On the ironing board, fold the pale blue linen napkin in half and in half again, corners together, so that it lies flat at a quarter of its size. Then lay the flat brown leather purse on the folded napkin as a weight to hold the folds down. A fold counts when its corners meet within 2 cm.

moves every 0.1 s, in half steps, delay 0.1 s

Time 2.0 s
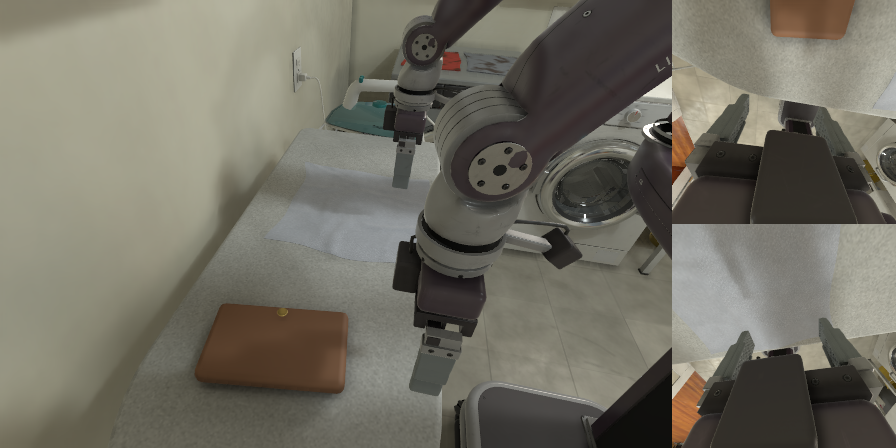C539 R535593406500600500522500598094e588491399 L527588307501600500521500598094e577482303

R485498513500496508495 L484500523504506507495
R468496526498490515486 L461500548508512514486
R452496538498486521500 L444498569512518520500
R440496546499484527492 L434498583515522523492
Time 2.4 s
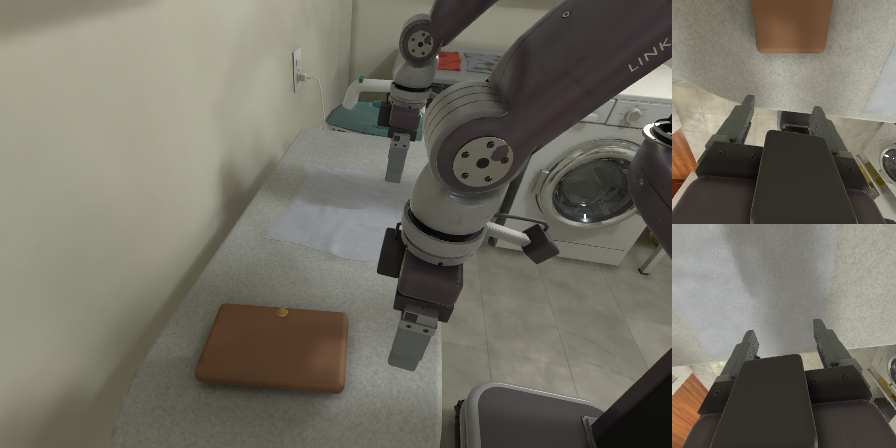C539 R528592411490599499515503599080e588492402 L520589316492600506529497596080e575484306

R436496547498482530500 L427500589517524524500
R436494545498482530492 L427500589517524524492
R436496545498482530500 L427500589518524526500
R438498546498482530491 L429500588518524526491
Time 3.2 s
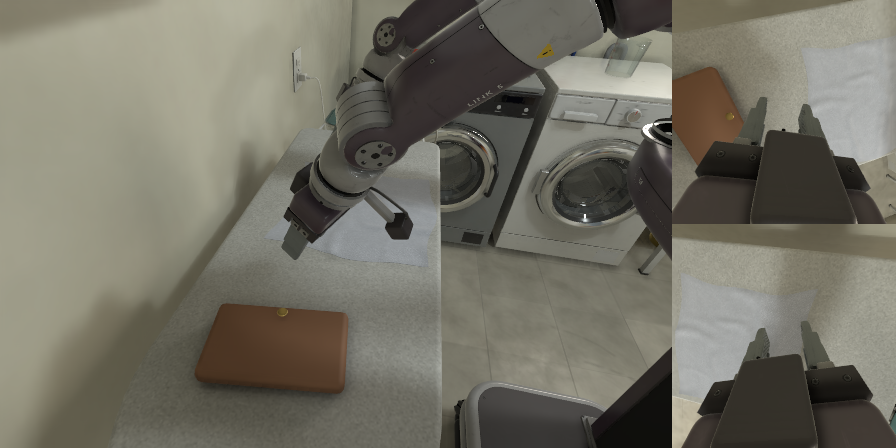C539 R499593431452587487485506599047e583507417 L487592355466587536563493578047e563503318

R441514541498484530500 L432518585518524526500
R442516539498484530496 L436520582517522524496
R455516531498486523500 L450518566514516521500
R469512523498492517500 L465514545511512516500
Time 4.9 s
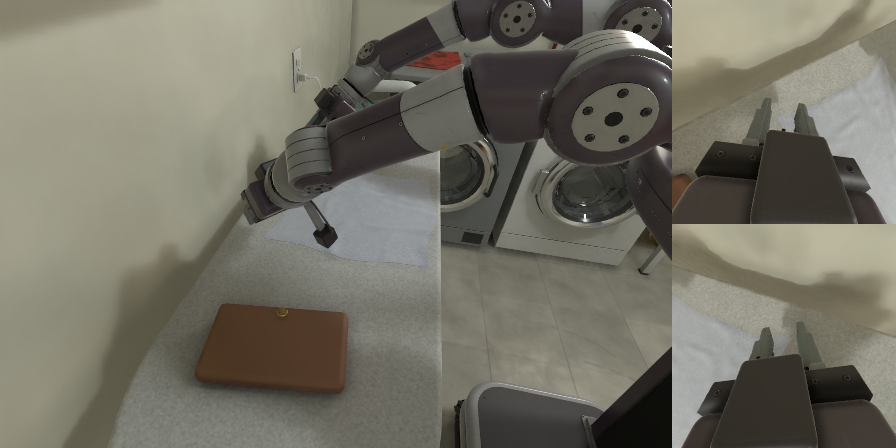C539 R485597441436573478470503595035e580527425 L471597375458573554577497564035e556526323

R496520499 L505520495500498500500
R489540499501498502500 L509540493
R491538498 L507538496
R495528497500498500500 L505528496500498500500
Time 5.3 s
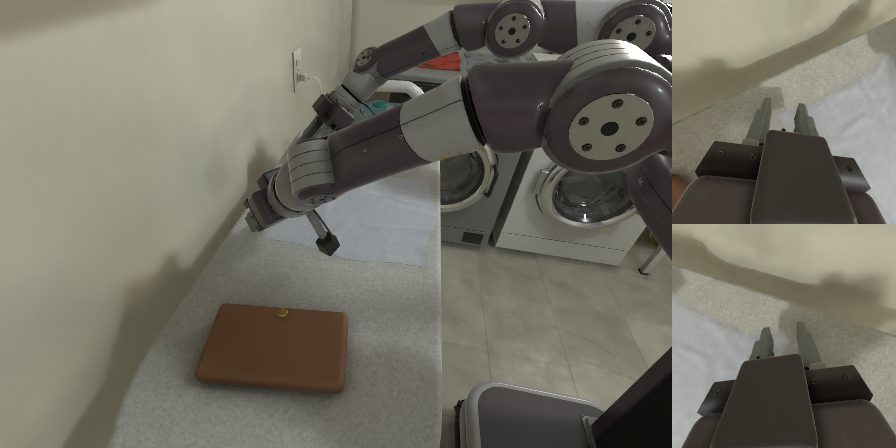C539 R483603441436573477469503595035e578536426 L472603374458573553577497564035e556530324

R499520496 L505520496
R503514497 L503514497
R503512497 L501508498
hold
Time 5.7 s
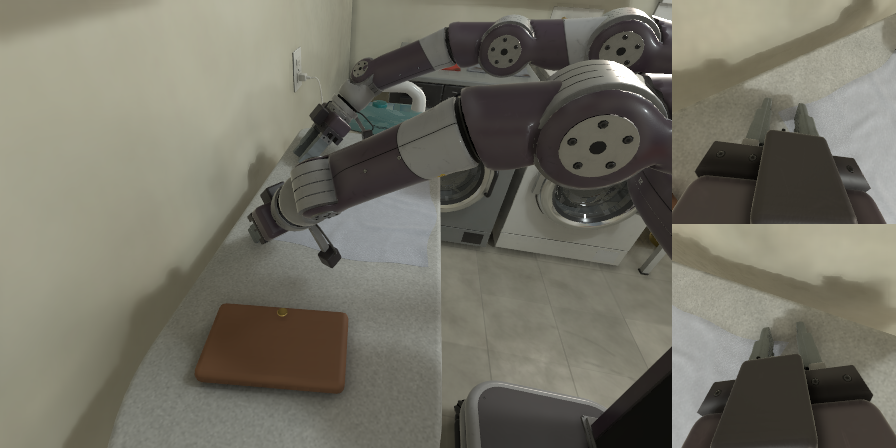C539 R482606441435573477468502595035e578540426 L473607374457573553576497565035e556533324

L500500500
hold
hold
hold
L498500501
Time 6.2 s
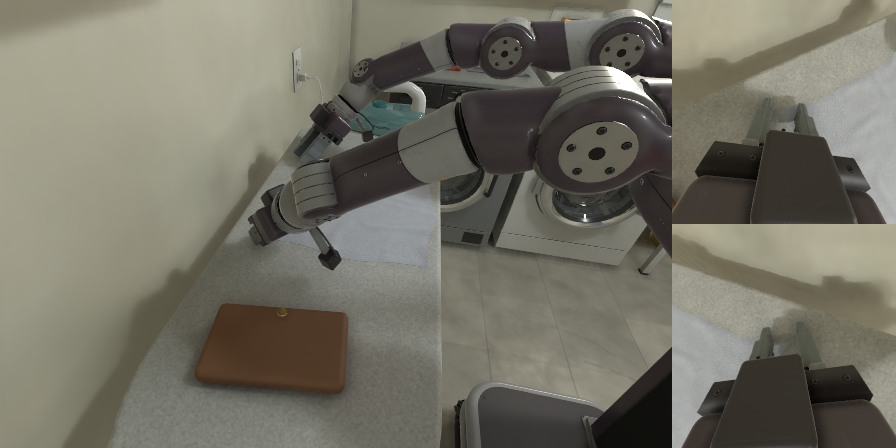C539 R482606441435573477468502595035e578540426 L473608374457573553576497565035e556533324

L498502501
L498502501
hold
hold
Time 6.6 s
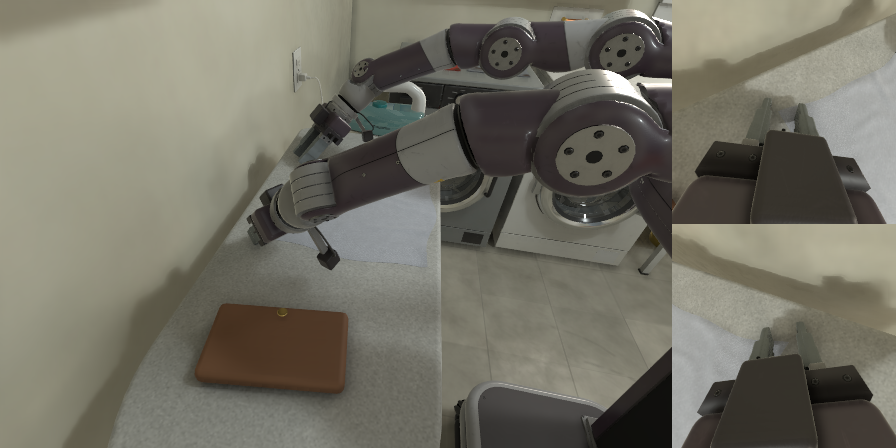C539 R482606441435573477468502595035e578541426 L472608374457573553576497565035e555534324

L502506499
L500510500
L500510500500500500500
hold
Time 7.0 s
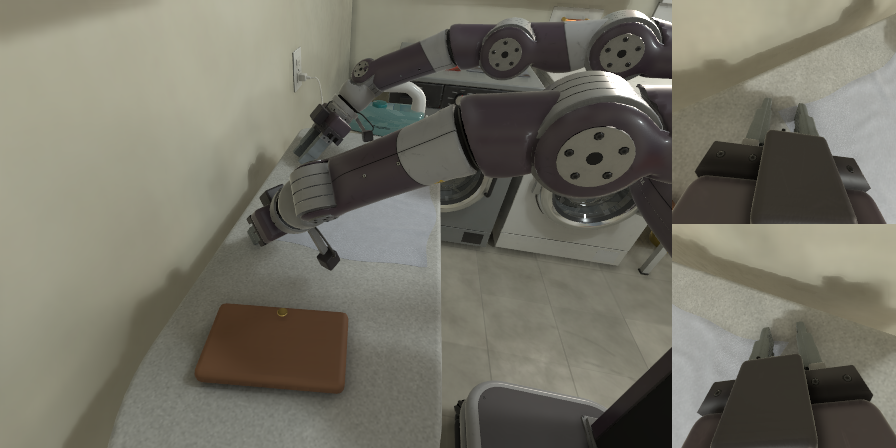C539 R482606441435572477468502595035e578541426 L472608374457573553576497565035e555535324

hold
R505502496 L500502500
R507494496 L499496502
R510492497 L497496505
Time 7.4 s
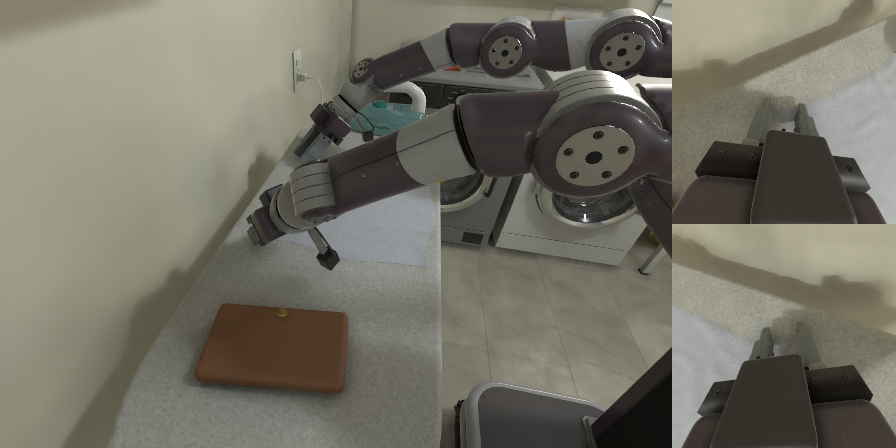C539 R483606441436573476468503595035e578539426 L471608375457573553576497565035e555534324

R512494499 L497498505
R510500497 L501502502
R507506496500500500493 L502506501500500500493
R505504488 L510508506
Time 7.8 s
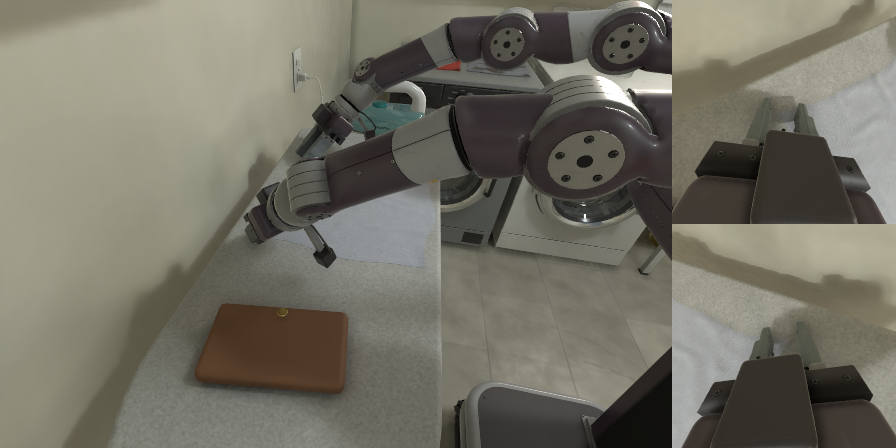C539 R484606441436573477468503595029e579537426 L471608375457573553576497565034e555536324

R508504483500500500492 L515508510500500500487
R508504483 L515508510
R505504488499500498490 L512508507500500500492
R505504488499500498490 L512508505
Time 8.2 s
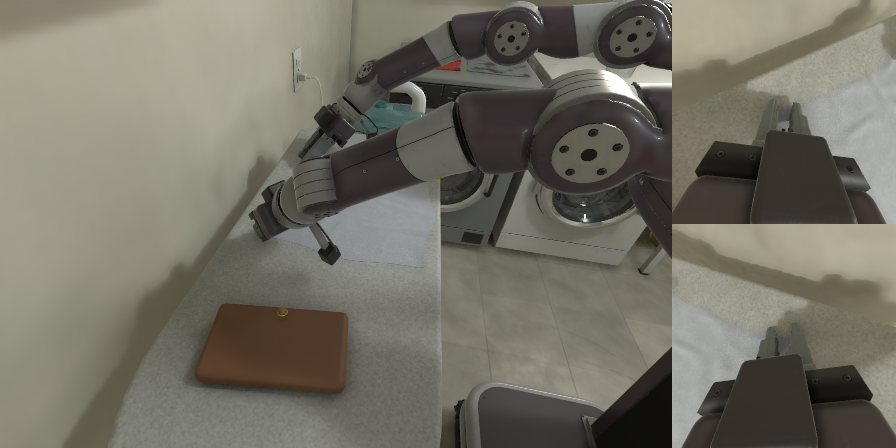C539 R485606438435573477469503595011e579534425 L473608377457573553576498565012e556534325

R506504490502500499497 L509508504499500498496
R506504490 L512508505
R504504491499498498495 L509508504499500498495
R504504491 L509506504
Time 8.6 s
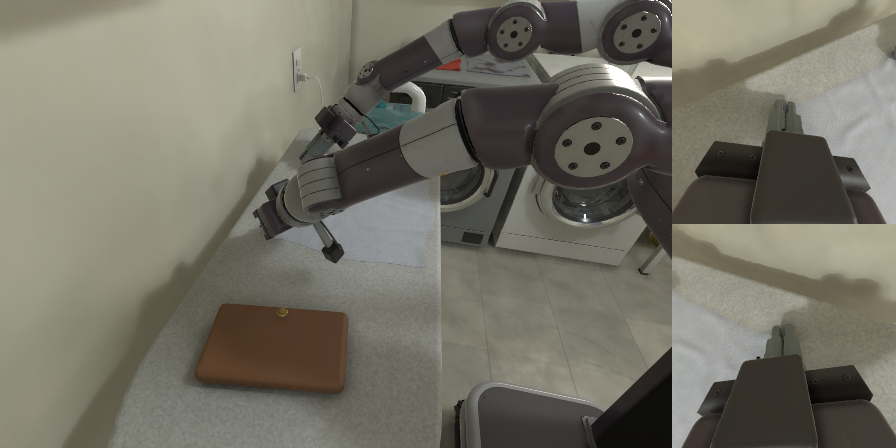C539 R485606437435573477468502595002e579532424 L474607378457573553576497565002e557533326

R503502495500500500500
R503500495 L506504500
R503496495 L506500498
R507488496 L508492498
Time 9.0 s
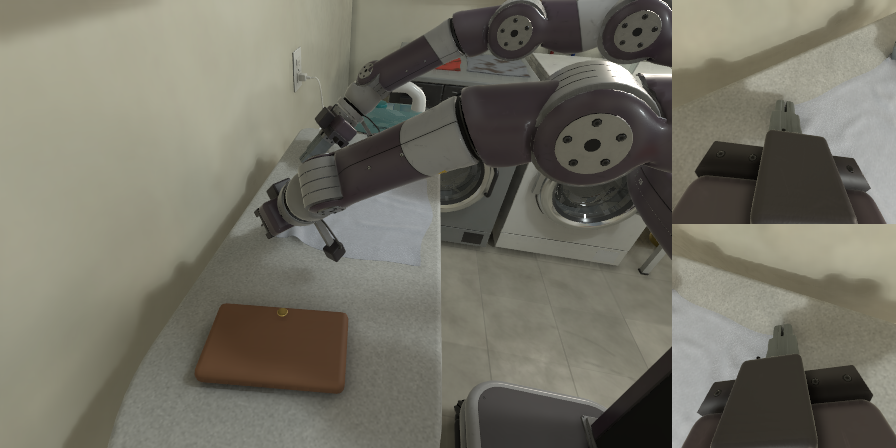C539 R485606436435573477469502595002e579532424 L474607379457573553576497565002e557532326

R511476495 L512480497
R519460495 L522460496
R529454492 L529452494
R521468494 L523468494
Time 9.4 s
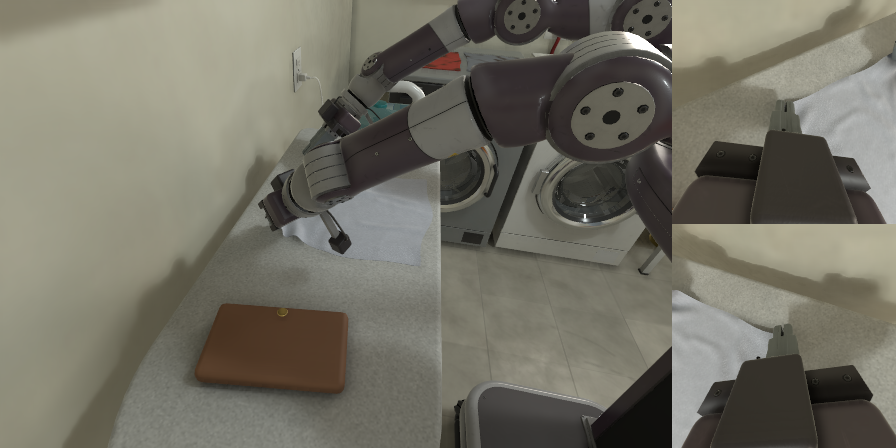C539 R489599435435573477469502595002e581522423 L478601378457573553576497565002e559523326

R509488495
hold
L499500498
hold
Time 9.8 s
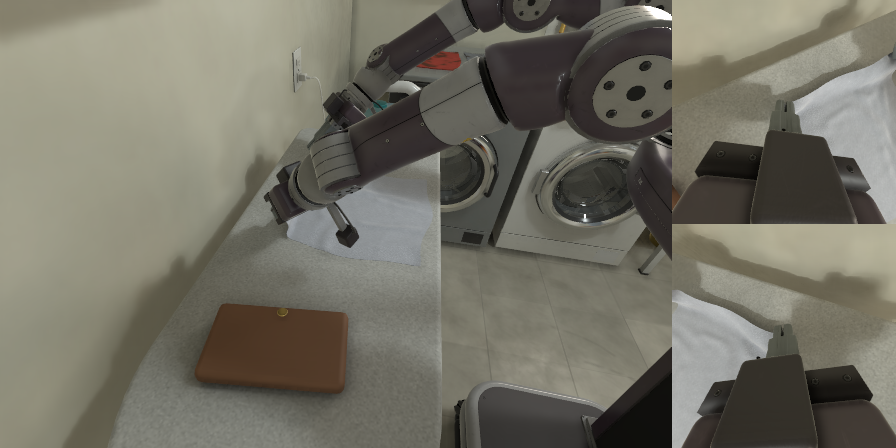C539 R489598435436573477468502595002e582521423 L478600378458573553576497565002e560522325

R504496499
L505496496
R502496499 L505496496
L505496496
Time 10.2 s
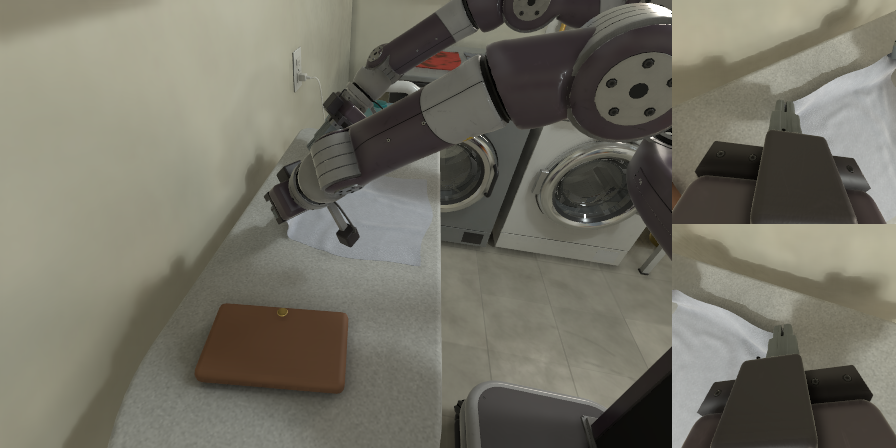C539 R490597435436573477468502595002e582521423 L479599378457573553576497565002e560521325

R502498499
hold
hold
R521476492504486501500 L521476494497512505500
R539452483511472501500 L540452489496526507500
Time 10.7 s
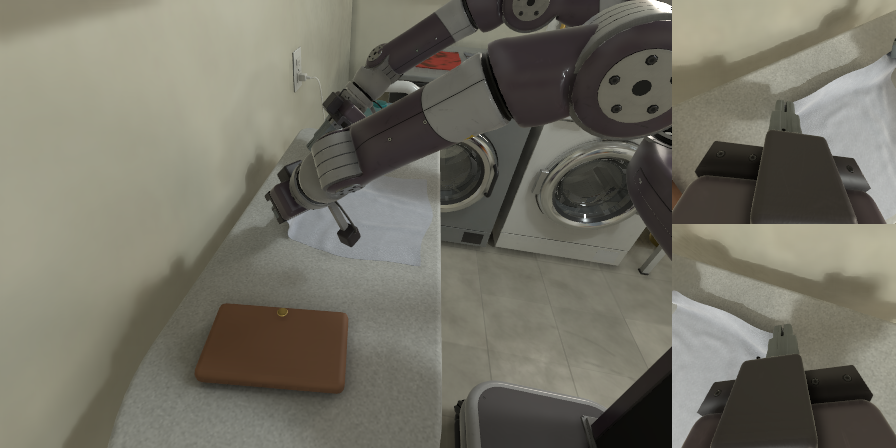C539 R490597435436573476467502594002e583519423 L480599378458573553577497564002e561519325

R554438479513464501500 L556438485494534510500
R562436477515458500500 L562438483492538510500
R561446475515454502500 L562446485492540508500
R558458476515452502500e513478501 L560460485492540508500e518454483
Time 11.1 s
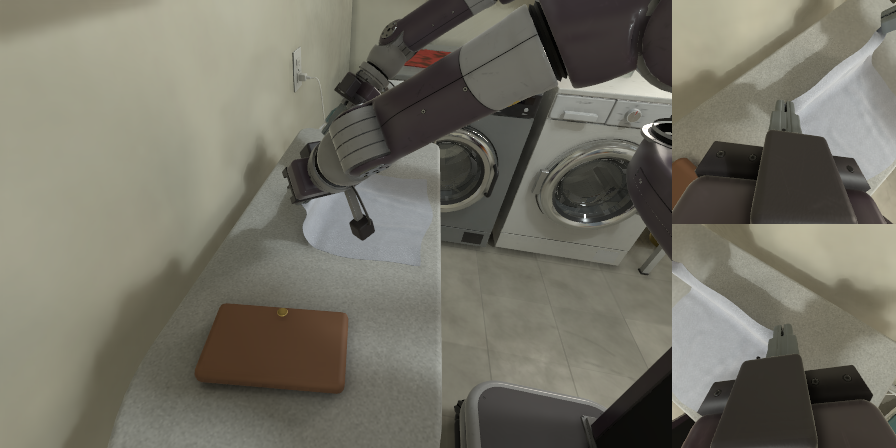C539 R502584431443575467442491581002e589505422 L491586375466573560590507542002e568506320

R558476478516454500500e516466500 L560478483492540510500e506478492
R564496478516454500500e504478501 L564496482492542510500e515480486
R572522476515454502500e515486500 L571520480492540510500
R582544473515456502500e512492499 L579544478494540510500
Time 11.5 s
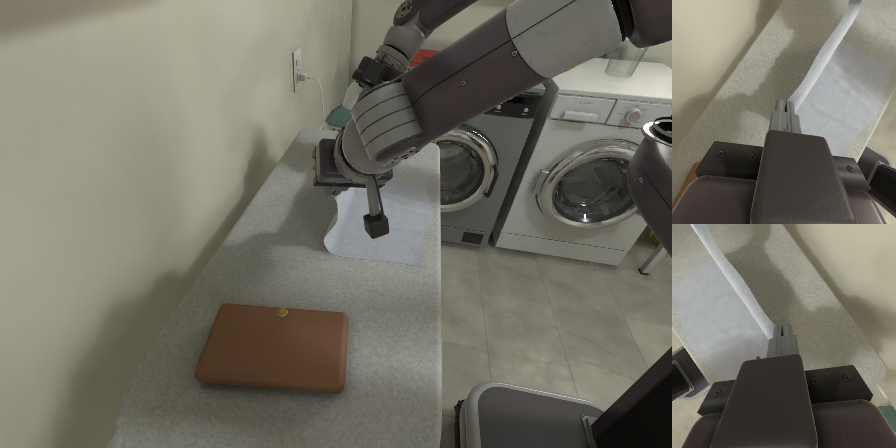C539 R515581426455579458418482555002e593499422 L505583371479574564598517513002e572500317

R584558475515458502500 L581560478494538508500
R579566478515462500500 L580568480494532508500
R564558482510472499500 L562558483496524507500
R548544487508480500500 L546544487495518504500
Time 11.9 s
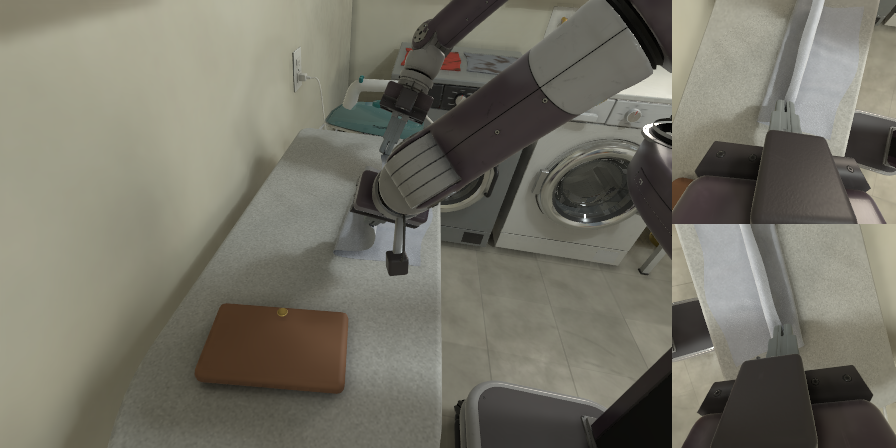C539 R531595421466583455407476527002e595500422 L522596367491576565596523487002e574504315

R527522493504488501500 L526524491496510501500
R510506497502496499500
hold
hold
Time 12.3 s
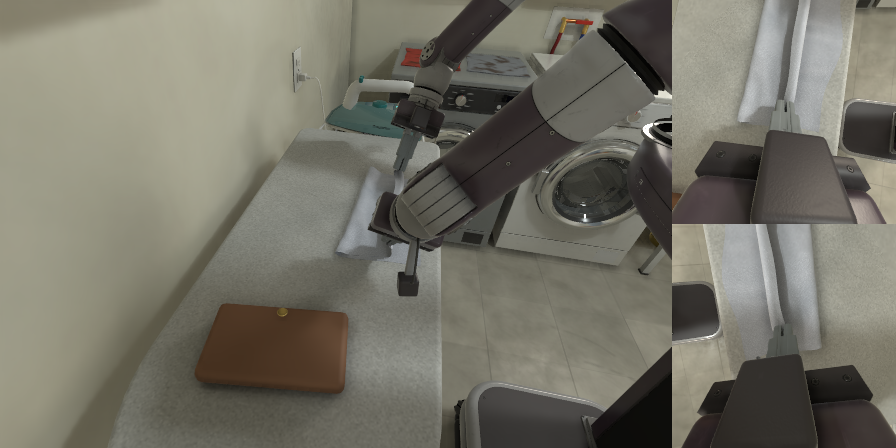C539 R536599420469584455405476520002e596501422 L526601366494577564595524480002e575505315

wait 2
L500498500
L500500500
R499500498
hold
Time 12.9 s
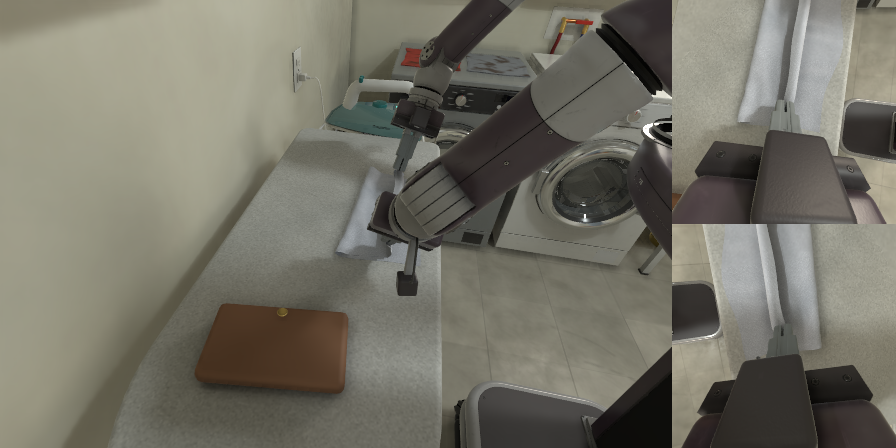C539 R536599420469584455405476520002e595501422 L526601366494577564595524480002e574506315

R502498499
hold
R508498498 L507498496
R517500495 L517500495
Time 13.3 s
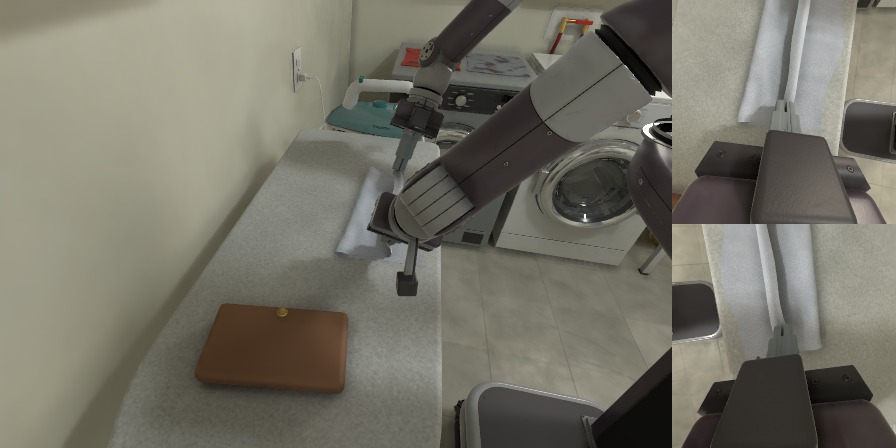C539 R536599420469584455405476520002e596501422 L526601366494577564595524480002e575505315

R519500495 L519502495
R512500497
hold
hold
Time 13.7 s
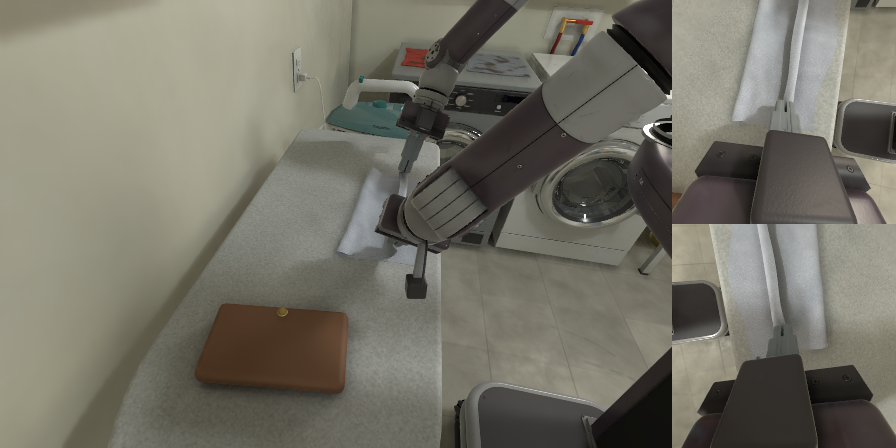C539 R539600420469584455405476520002e597500422 L528601366494577564595524480002e576505315

hold
hold
R517500495 L513500496
R531502493 L523504494
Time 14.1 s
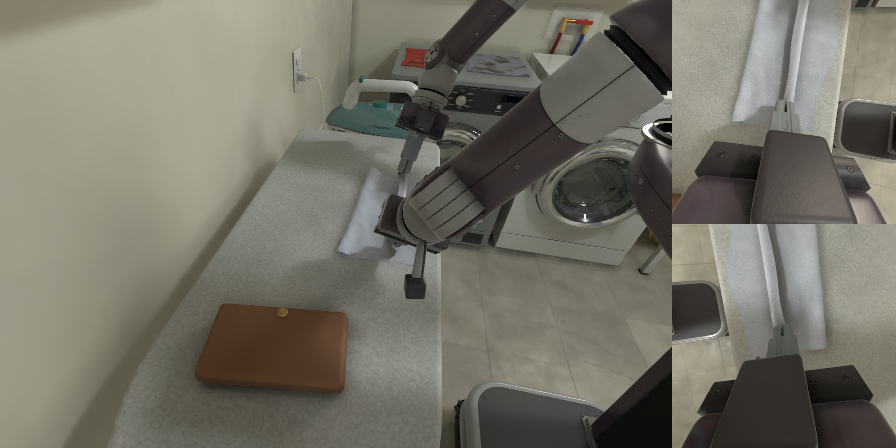C539 R540600419469584455405476520002e597500422 L529602366494577564595524480002e576505315

R531504493499500498500 L525506493
R532508495498500494515 L523506494499500496515
R537510498498500484500 L528510490496500485500
R544510500495498474525 L534512488495500474522
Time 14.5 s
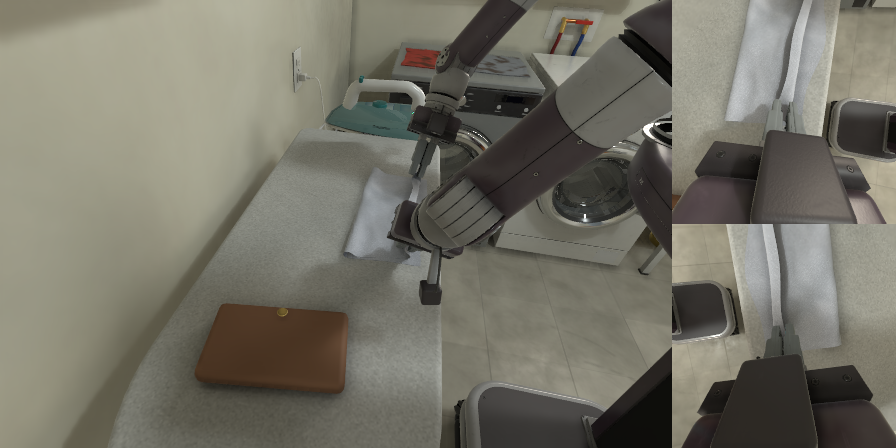C539 R547602418474585454404481520017e599499422 L535604364497578563596519480017e577504315

R546510502493498469500 L537510490493502469500
R546508502493500469508 L536508488493502469508
R542508501494500472500 L534508488494500472500
R535508499497500480500 L528508490497500480500
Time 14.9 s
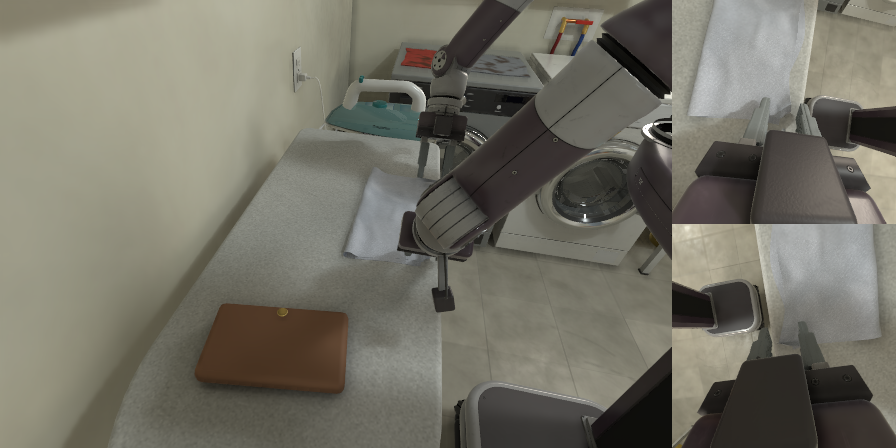C539 R557604419493586450402504520040e597501425 L542606362515579559598496480040e574505315

R522508498499500490500 L517508493497500490500
R510502497 L508504498
R505486496 L506490498
R503468497 L506472498
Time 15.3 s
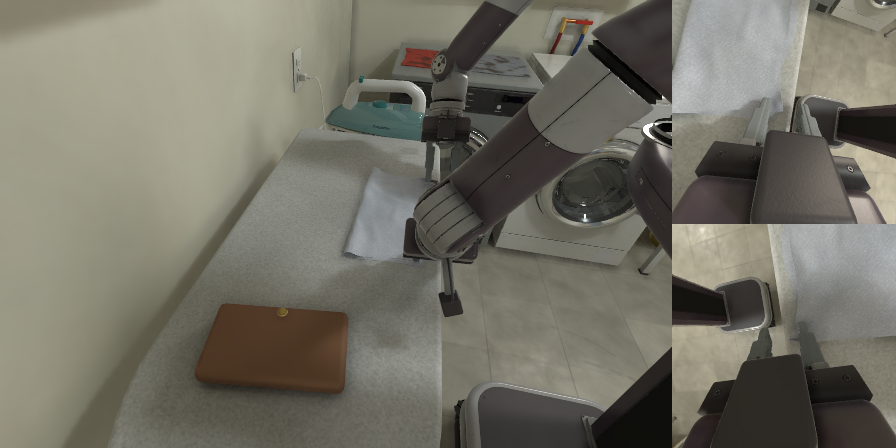C539 R559605419497586450402508520040e597501425 L544606361519579559598492480040e573505315

R504460499 L504460499
R502462499 L501460498
R501476498 L501476498
R501492498 L502492499
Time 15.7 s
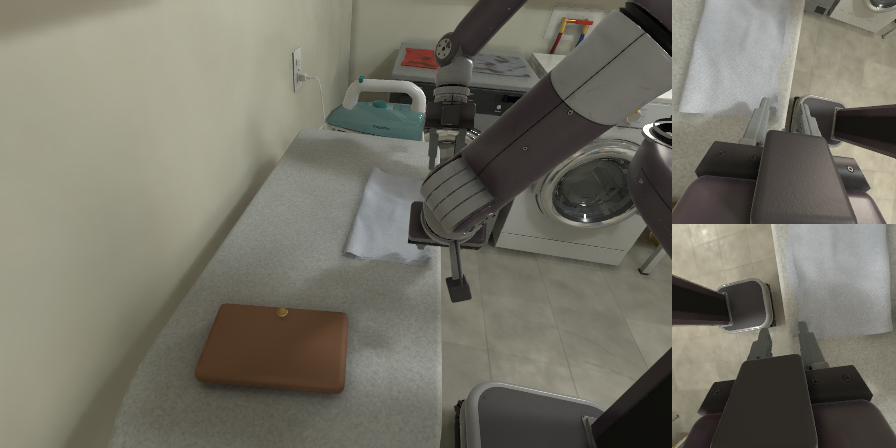C539 R560597419497586450402508520040e600496423 L545599361518579558598492480040e576500314

hold
hold
R484498486502504499495 L499498504501494502495
R463498471502508501486 L496498509501484502486
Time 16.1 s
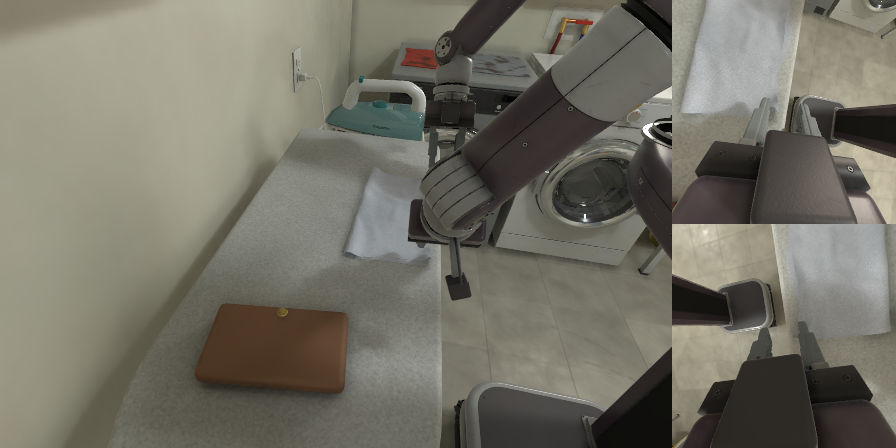C539 R558598418496587450403508522035e599496422 L544599362517579559598492482036e576500315

R447500459505510503500 L494500514499476504500
R437500453505514503491 L492500517499472504491
R434500450505516505500 L493500519499472504500
R432502448505516505492 L493502519497472505492
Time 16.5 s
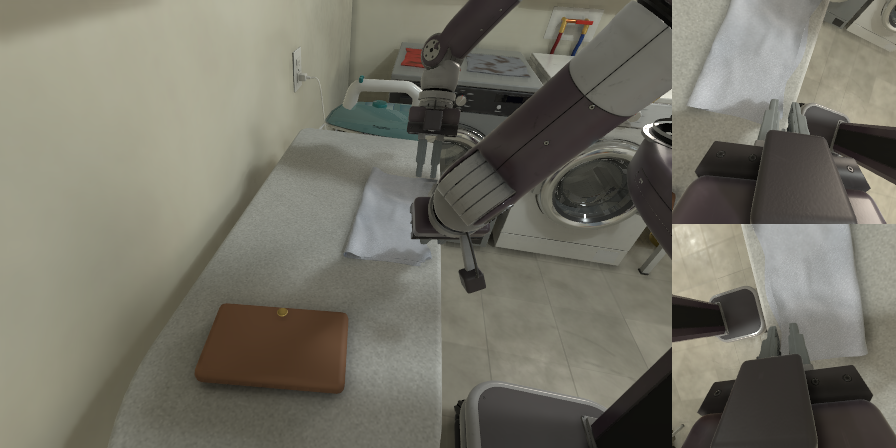C539 R545598408490588454405506531017e594497415 L542600366503580560600495502017e580498316

R432504450505516505500 L493504519497470505500
R432506450505516505493 L492506517500470506493
R435508452505516505500 L492508517500472506500
R442510456505514505500 L494510514499476504500
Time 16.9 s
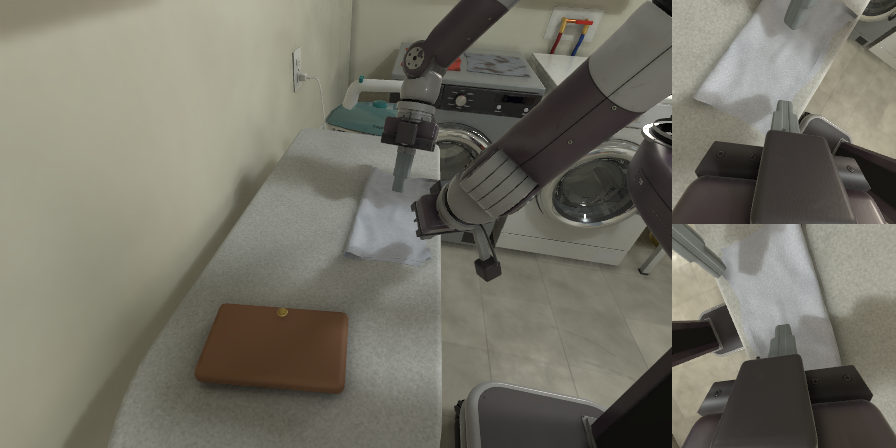C539 R529600397483590459409502542000e588501408 L540601370487581558597499524000e585498319

R466518474 L498518507499486502500
R489524491501504504500 L501526502
R499528498 L502528499
R502526501 L502524499
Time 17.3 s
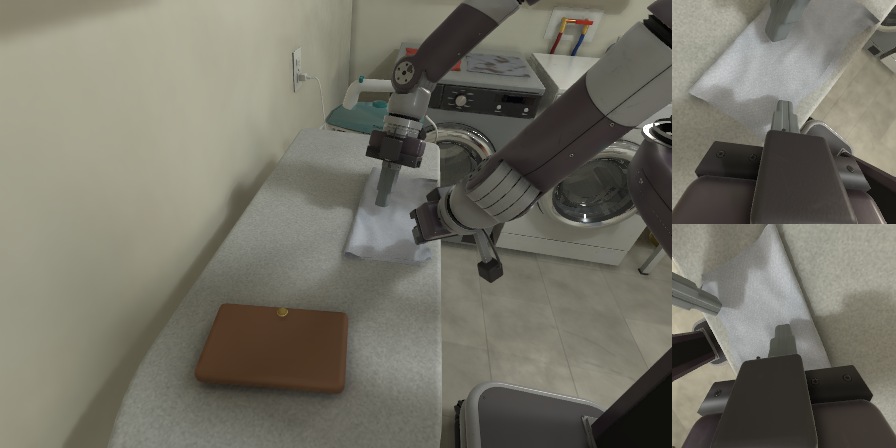C539 R525605394480590461411500546000e585505405 L540607371482581556595500530000e585503321

R502514499 L502514499
R502504499
hold
hold
L503506497
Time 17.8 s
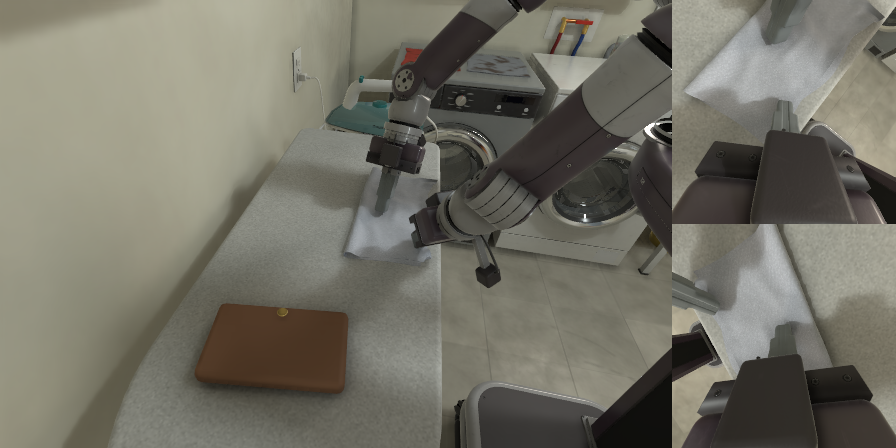C539 R525607394480590461411500546000e584506406 L539607371482580557595500530000e585504321

L505502495
L509500487
L513502480e502494491
L514502477e504494491
L514502475e505496488
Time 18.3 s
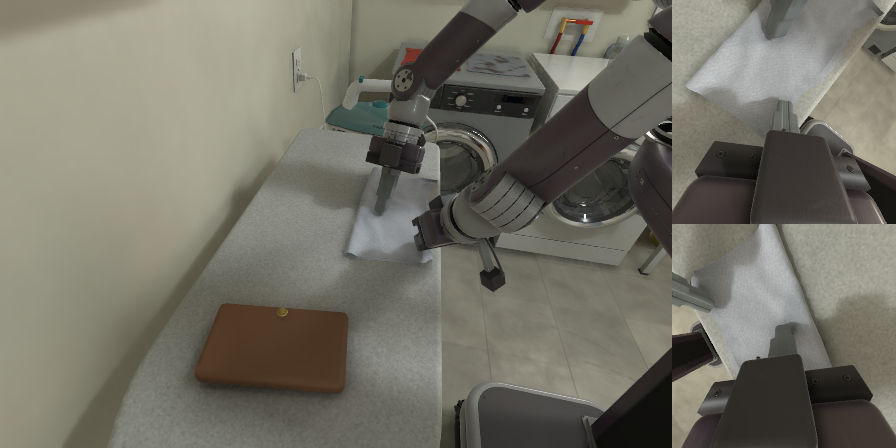C539 R525607394480590461411500546000e584506406 L541608368482580557595500530000e586503319

R502504499 L515502473e506498486
L515502473e507498488
L514502475e505496488
L513500480e506494490
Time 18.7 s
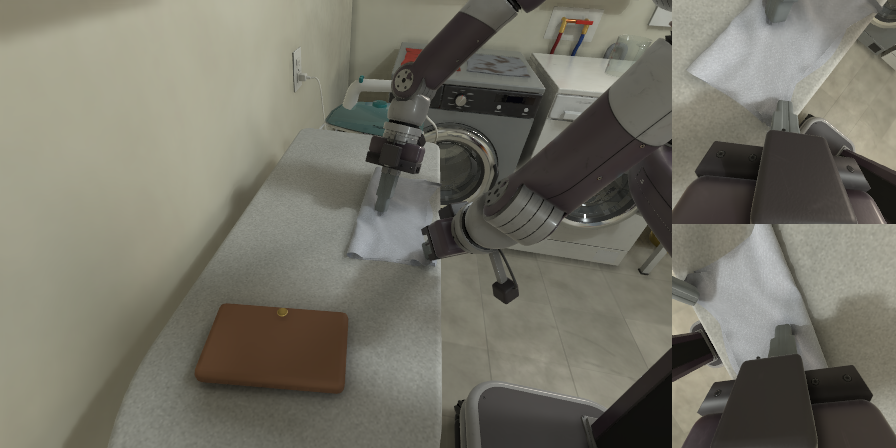C539 R525607394480590461411500546000e584506406 L544607363482580557595500530000e588502316

Re500504500 L511488487e505486495
L505476496
L505468517
L507468542
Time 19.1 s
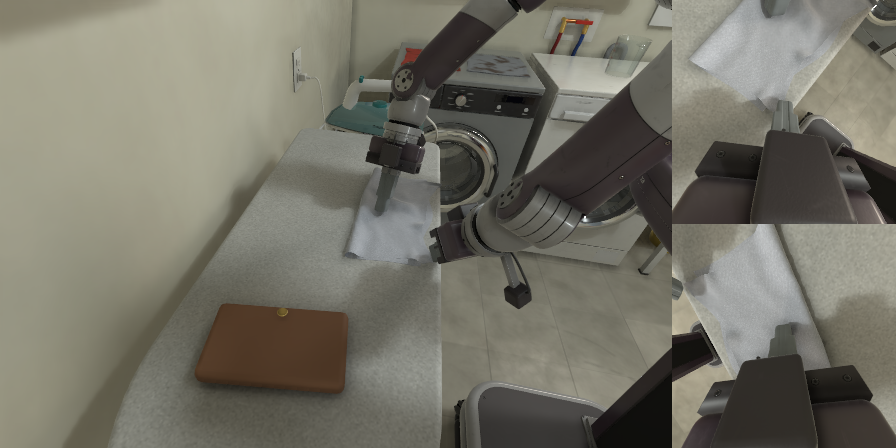C539 R525607394480590461411500546000e584506406 L545604361482581556595500530000e590498315

L511474563
L513482577
L513490584
L511496586
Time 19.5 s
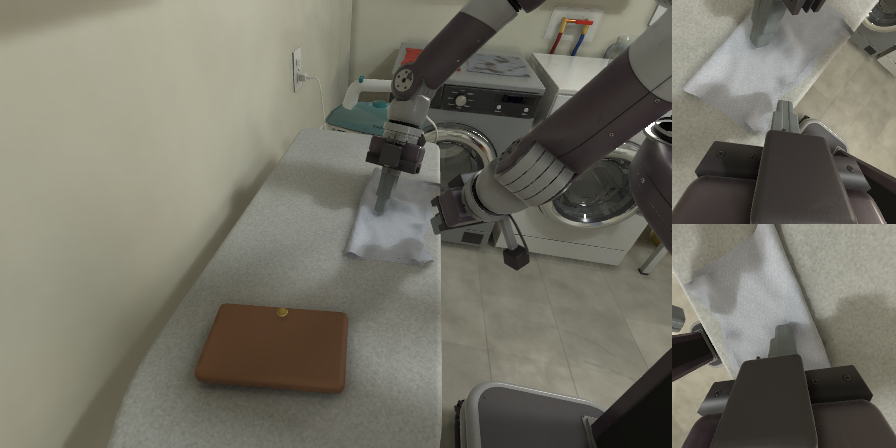C539 R525607394480590461411500546000e584506406 L547599376482581556595500530000e592496324

L511504584
L511512578
L508522560
L506530538
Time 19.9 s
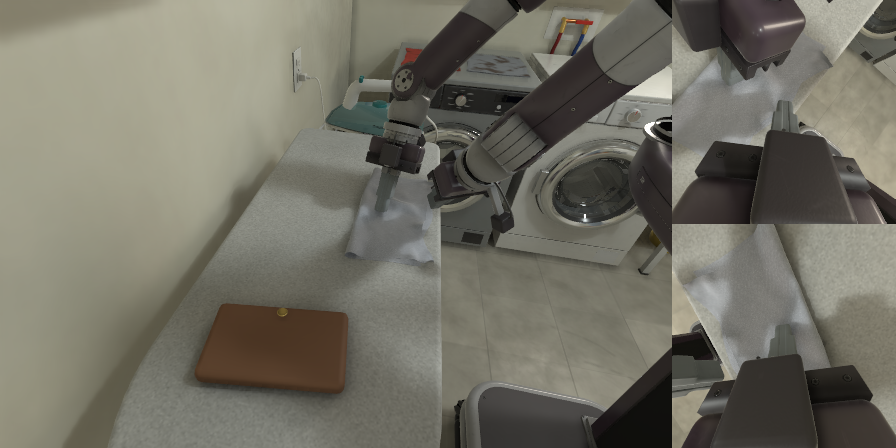C539 R525607394480590461411500546000e584506406 L549602394482581556595500530000e591501334

L502532516
L501528504
L499516498
L501504498
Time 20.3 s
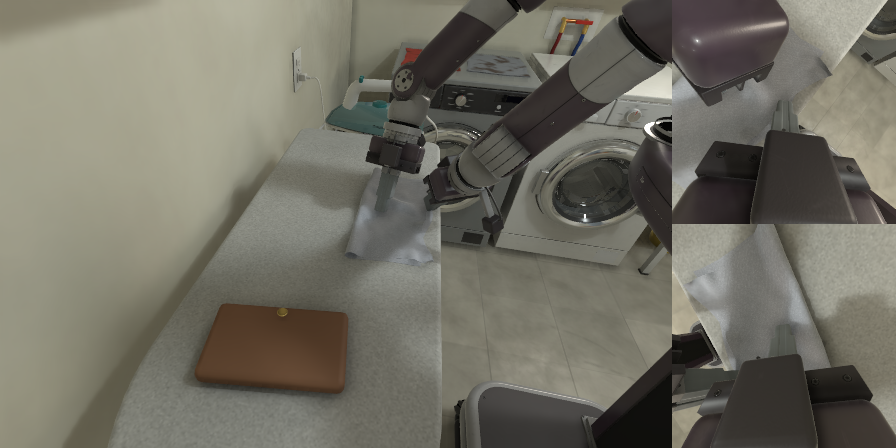C539 R525607394480590461411500546000e584506406 L550608398482581556595500530000e591506336

hold
hold
R500502500
hold
R494500500
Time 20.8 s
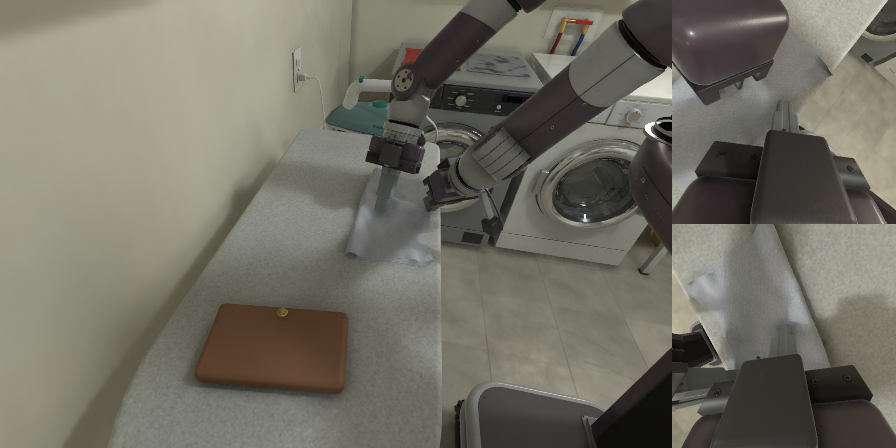C539 R525607394480590461411500546000e584506406 L550608398482581556595500530000e591506335

R486500502
R482500503
R483500505
R484502502
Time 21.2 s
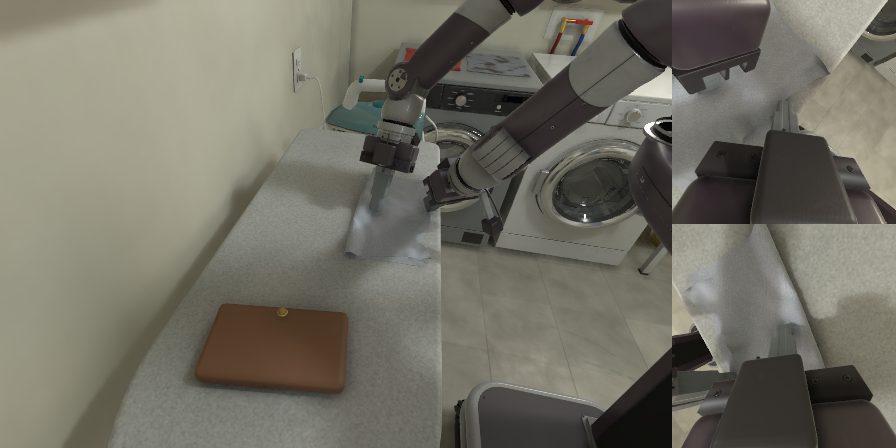C539 R521607395480590461411500546000e583509406 L550608398482581556595500530000e591506335

R488500501
R494500500
R498502501
hold
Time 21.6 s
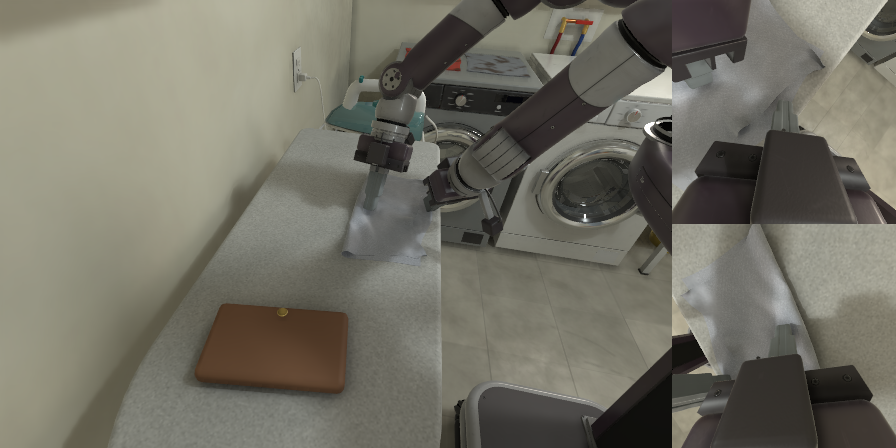C539 R519607395480590461411500546000e582510406 L550608398482581556595500530000e591506335

R500500500500500500500
hold
hold
R510480506500504500500 L497484488
R523460516500508500500e511484501 L491464474e494462487
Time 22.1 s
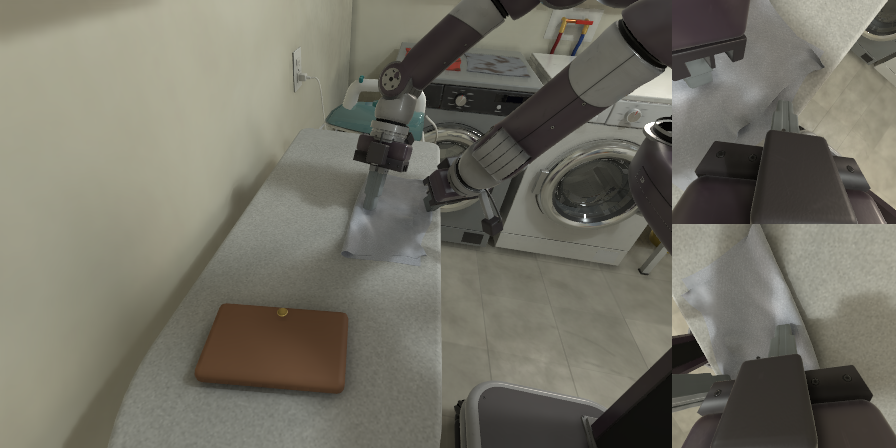C539 R520605396480590461412501547000e583508406 L549607397482581556595500530000e591505335

R546458533502516499500e520486505 L480458451e489458474
R570468549504524499500e529482507 L473468431e484468463
R582480556504528499500 L466480422
R582492558504530499500 L464494421
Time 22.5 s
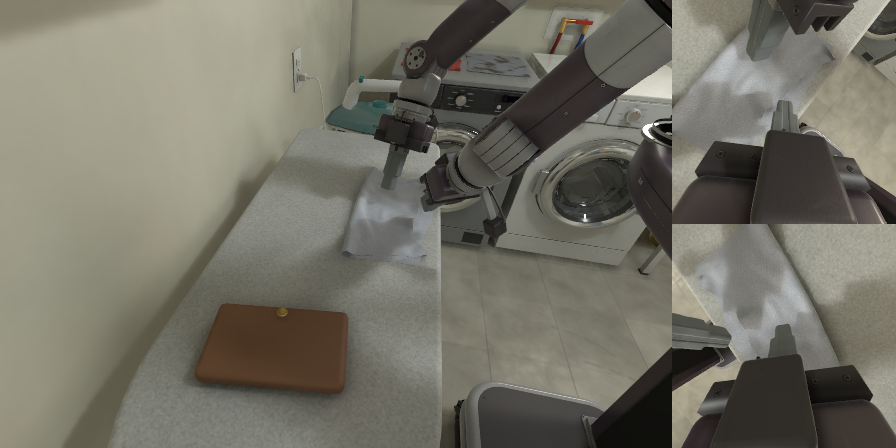C539 R533599406474590466420500561000e595499409 L543600384482581557595500530000e589498327

R576508556503528497500 L467508424
R567518548503524497500 L471518433
R543524529501514498500 L482522459
R517526510 L496524485
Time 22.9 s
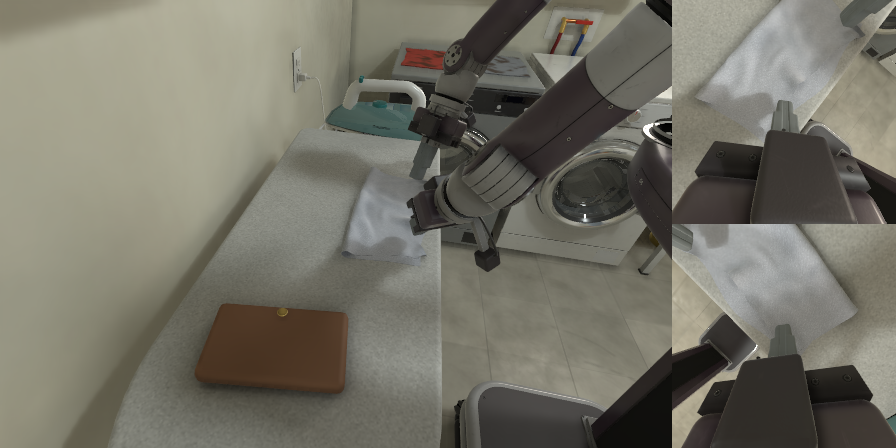C539 R546602416470591472432500573000e603496413 L537603371483581557595500530000e584500320

R504528501 L499526496
R502526499 L499524498
R502514499 L502516499
hold
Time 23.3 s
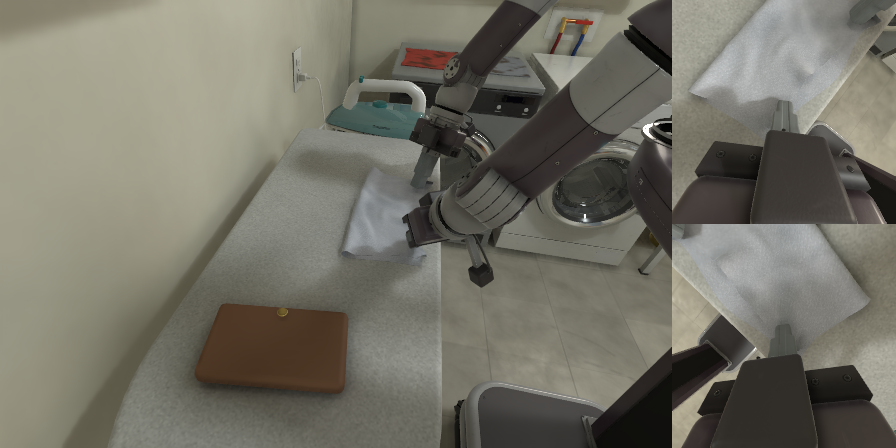C539 R546607416470591472432500573000e601499414 L537607371482581556595500530000e583504321

hold
R500502500 L500504494
R499500502 L497504490
R497500503 L496504487
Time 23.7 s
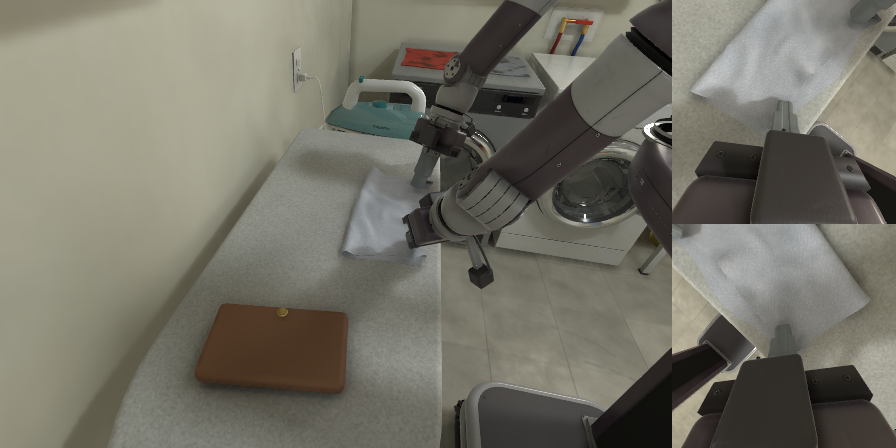C539 R546607416470591472432500573000e601500414 L537607370482580557595500530000e583504320

R495500504 L494504485
R495500504 L494504487
R497500503 L497502488
R499498502 L498500492
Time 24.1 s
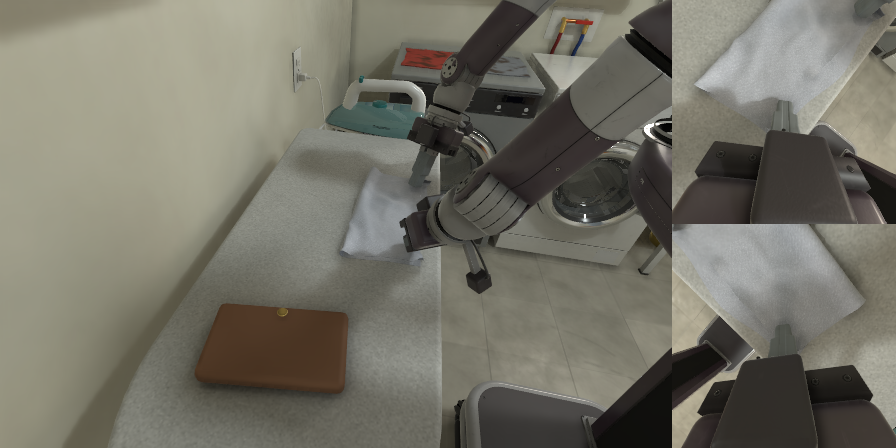C539 R545607417470591472432500573000e600500415 L535607368482580557595500530000e582504319

R501490502 L500492494
R500468500 L501468496
R501448498 L502448499
R503462497 L506462498
